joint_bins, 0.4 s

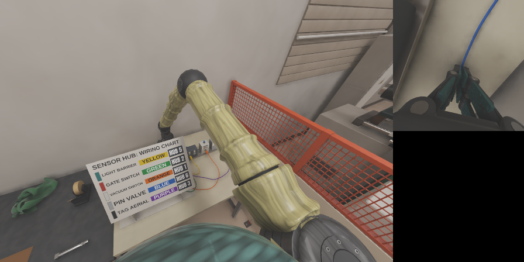R joints 107 2 13 74 -24 -35 98, 874 -136 882, 1 -1 -100, 97 23 1, 3. Torso joints 819. Base. Camera 127 -36 1676, 69 -32 -65, -42 -91 0

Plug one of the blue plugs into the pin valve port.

128 128 128 128 128 128 128 0 128 128 128 128
